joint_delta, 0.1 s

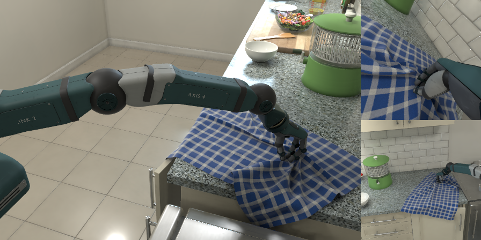R joints 60 71 33 38 0, 478 -685 926, 0 -1 -100, 51 -86 1, 3, tips 15 38 124, 21 55 125, 4 55 125. Torso joints 631. Camera -310 -640 1523, 79 27 -55, 33 -94 1

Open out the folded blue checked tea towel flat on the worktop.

R499489497515502501t500500501i500500500m500500500
